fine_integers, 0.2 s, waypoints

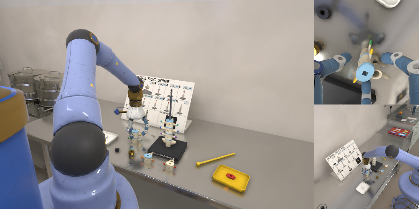R 567 -13 51, 0 0 -100, 95 -32 0, 57, tips 0 -37 147, 31 18 147, -32 18 147. Base. Camera -270 -190 525, 93 8 -35, 10 -99 4
56689,-1299,5118,-25469,-18349,10,5694,0,-3692,14687,3138,1787,14678,-3167,1789,14683,0,0,0

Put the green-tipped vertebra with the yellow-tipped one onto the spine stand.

56618,-1357,3582,-25491,-18348,-52,5737,0,-3657,14705,3116,1825,14629,-3193,1831,14647,-1,1,0
